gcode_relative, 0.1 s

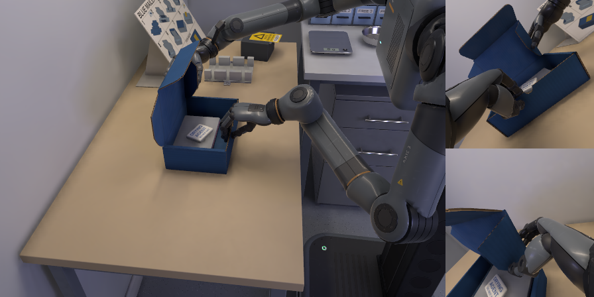R 641 -99 138, -5 87 -50, 100 7 3, 52, tips 16 10 124, 26 78 124, 6 79 124, -15 79 121. L 478 28 66, 44 -3 -90, -90 5 -44, 0, tips 16 -43 121, 24 -56 125, 6 -55 125, -13 -55 121. Base. Camera 348 866 699, 14 -76 -63, -99 -16 -3

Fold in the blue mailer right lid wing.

T1 G91 G1 X-0.1 Y0.8 Z0.6 A0.0 B0.0 C0.0 S49.4
